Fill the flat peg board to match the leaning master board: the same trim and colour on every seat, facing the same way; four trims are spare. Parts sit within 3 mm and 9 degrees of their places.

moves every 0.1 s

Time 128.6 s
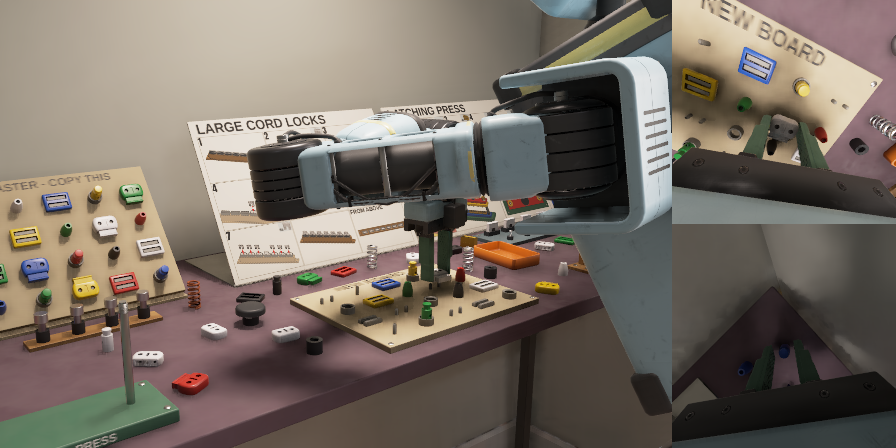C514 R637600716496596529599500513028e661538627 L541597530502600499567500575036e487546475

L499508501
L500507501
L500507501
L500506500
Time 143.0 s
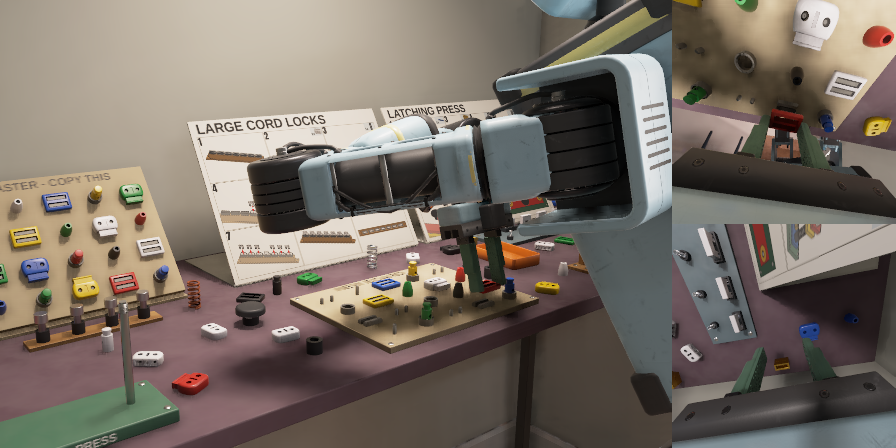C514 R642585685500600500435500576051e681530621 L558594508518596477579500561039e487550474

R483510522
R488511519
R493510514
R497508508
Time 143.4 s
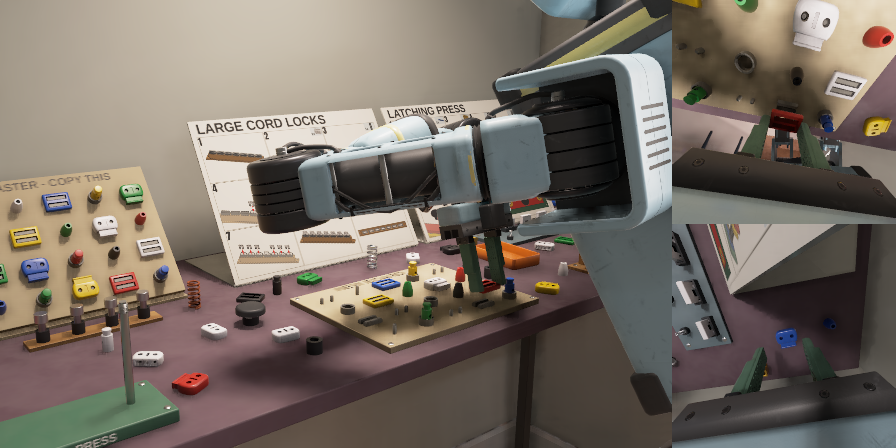C514 R636590695500600500435500576051e668531625 L558594508518596477579500561039e487550474

R499505503
R500503501
hold
hold
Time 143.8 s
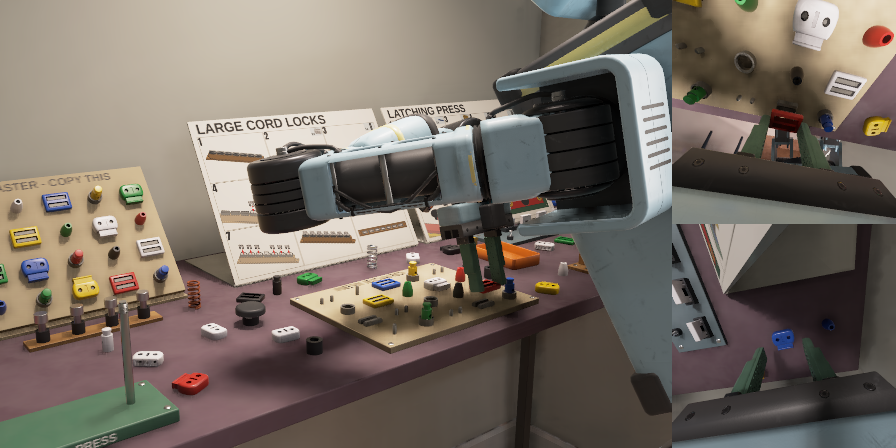C514 R635591696500600500435500576051e667532625 L558594508518596477579500561039e487550474

hold
R501514500 L500508501
R502527501 L500515502
R502527501 L500514502
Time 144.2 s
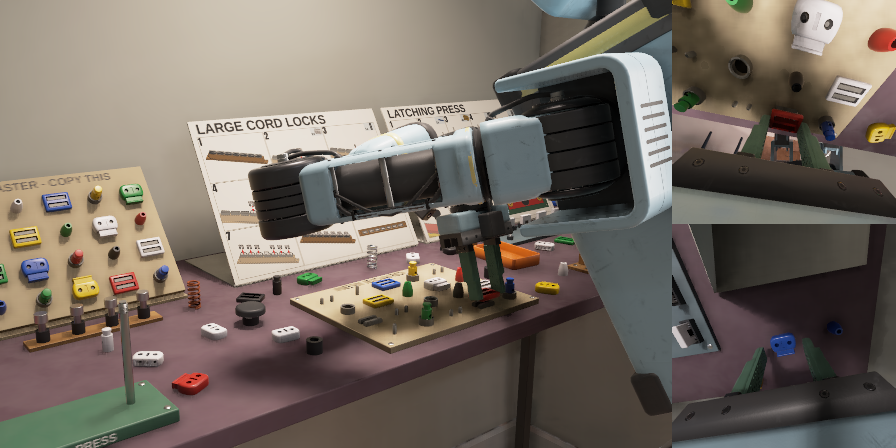C514 R636597696500600500435500576051e666534626 L558597508518596477579500561039e487552474

R501518500 L500509501
R502511500 L500505499
R502507500 L500504499
R501505500 L500504500
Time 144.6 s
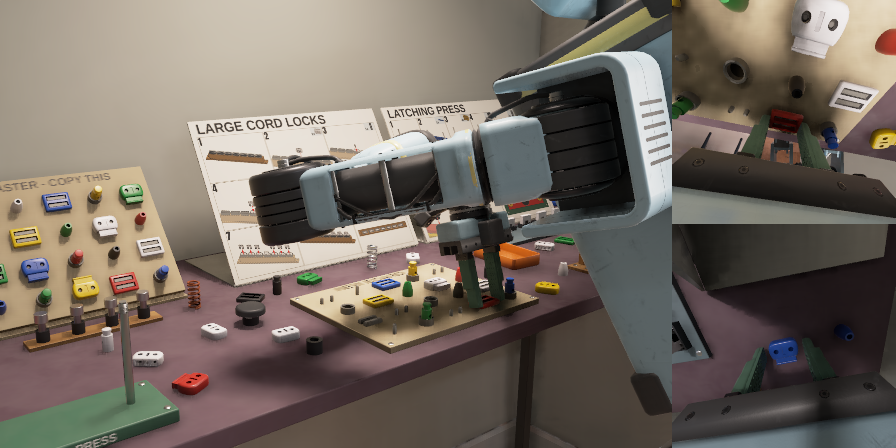C514 R636603696500600500435500576051e666536626 L558600508518596477579500561039e488553473

R501502499 L500503500
hold
hold
hold
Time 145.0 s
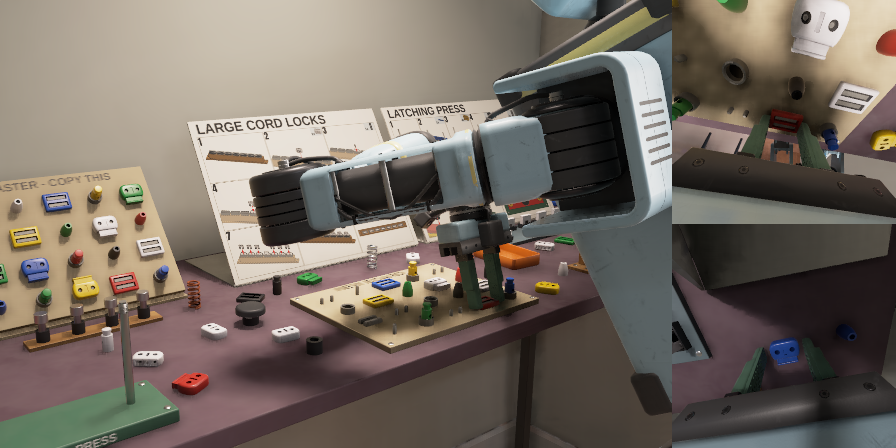C514 R637603696500600500435500576051e666537626 L558601508518596477579500561039e488554473

R499500500500500500478 L500502500500500500514
L500502500500500500510
R500500500
hold
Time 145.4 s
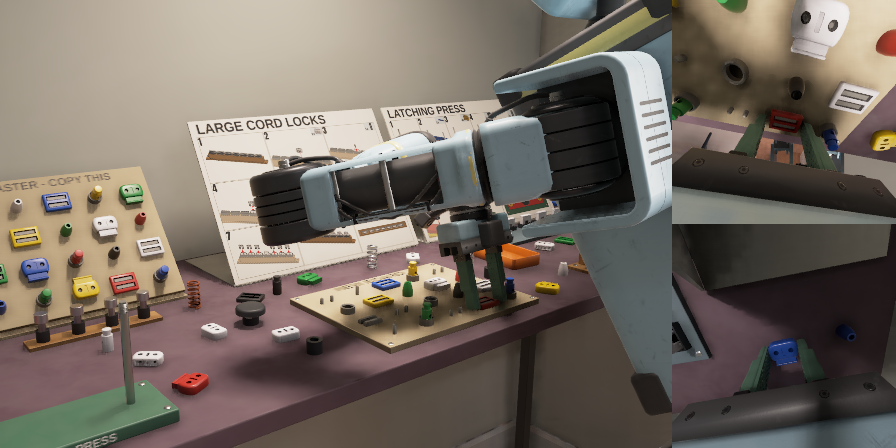C514 R636603696500600500435500576036e666537626 L558601508518596477579500561049e488554473

R500499500 L500500499
R500491499500500500492 L500492500
R500480499 L500482500
R501469500e504486499 L500473499
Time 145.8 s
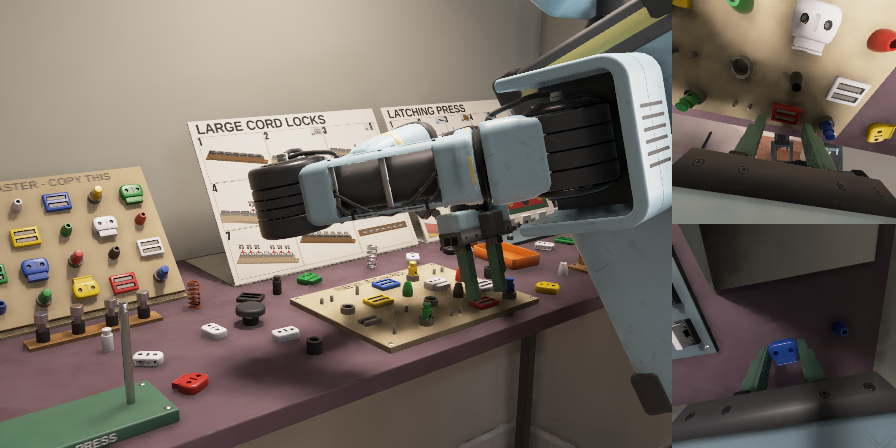C514 R637598695500600500435500576036e667535625 L558595508518596477579500561049e487551474

R501464501 L498469497
R500469501 L491473494
R499479500 L486481492
R499489500 L490490495
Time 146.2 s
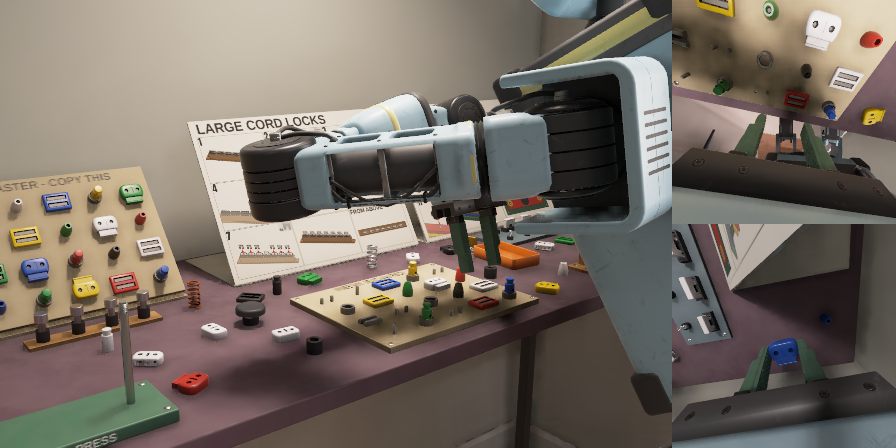C514 R636586696500600500435500576036e668530625 L554585505518596477579500561049e485545471

hold
L500500500
hold
R500498499 L498500500
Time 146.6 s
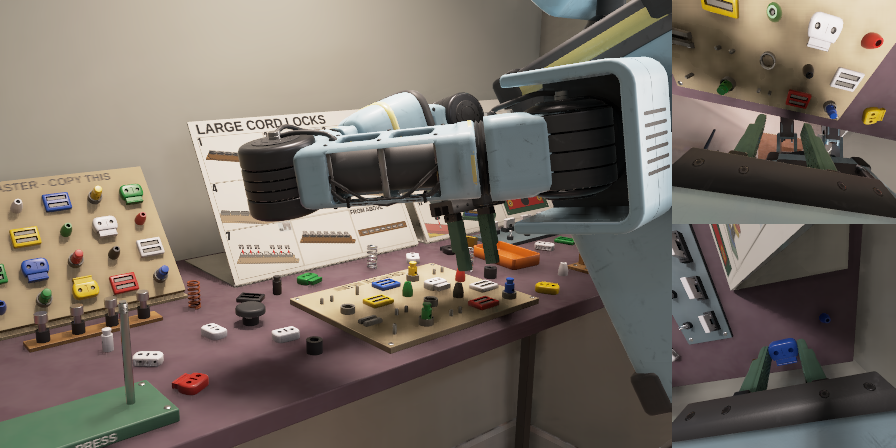C514 R637585696500600500435500576036e668530625 L554585505518596477579500561049e485544470

R500490498 L490499499503500502500
R500483494 L480497499505500504500
R499484480 L469495498507500505500
R499488467 L462495497507500506500
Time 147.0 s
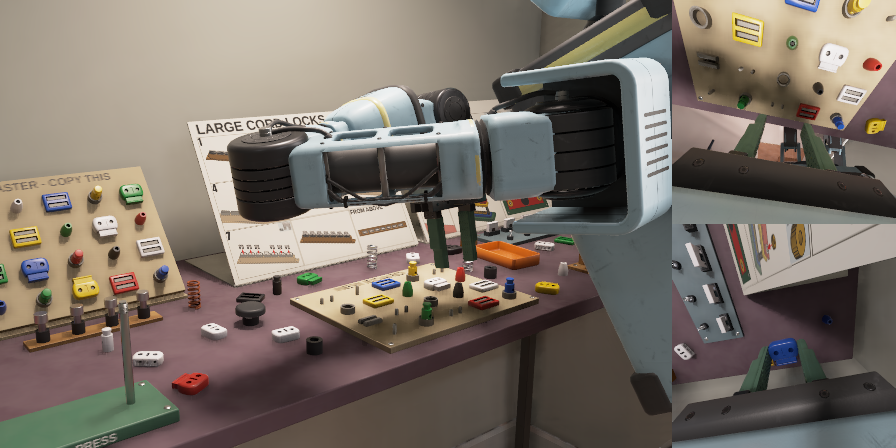C514 R636580692500600500435500576036e673529624 L546584505513598484579499561049e483542461

R497493458 L458495496508500506500
R494497452 L454493496508500506500e497489453
R485500450499500500500 L457494496508500507500
R475501451 L466497497507500506500
